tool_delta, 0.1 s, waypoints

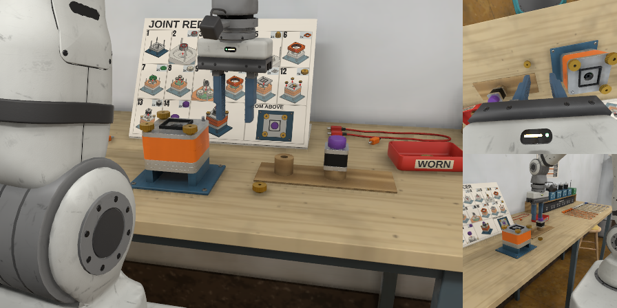R 4 194 707, -1 100 0, -95 -1 31, 38. Base. Camera 334, 0 35 94, 100 1 0

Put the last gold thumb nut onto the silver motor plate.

R495473512501499503500 B500500500
